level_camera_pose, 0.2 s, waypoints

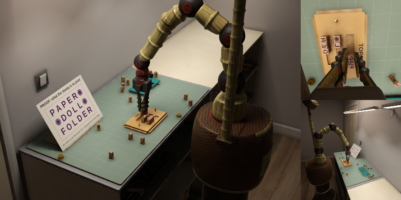R -42 1242 2003, 0 100 0, -86 0 50, 15. Base. Camera 2228, 0 51 86, 100 0 0
R489810751500600500414500550015 B500500500

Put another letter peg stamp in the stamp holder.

R489811751500600500413500550010
